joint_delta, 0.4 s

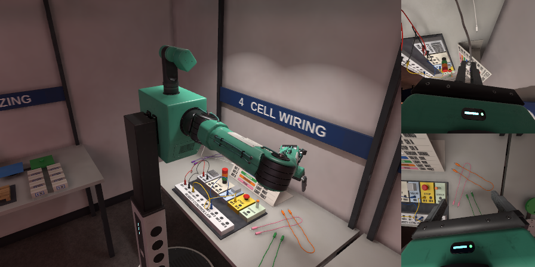R joints 72 95 -92 127 70 -54 25, 434 -455 338, 34 8 -94, 22 -98 0, 110. L joints 50 71 -68 99 105 -51 92, 562 362 288, 22 -55 -81, 94 -10 33, 12. Torso joints 879. Base. Camera -509 -1103 1089, 50 76 -42, 83 -55 -1

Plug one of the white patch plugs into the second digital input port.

R500500500500500500500500 L504623564580603436260488 B500500500
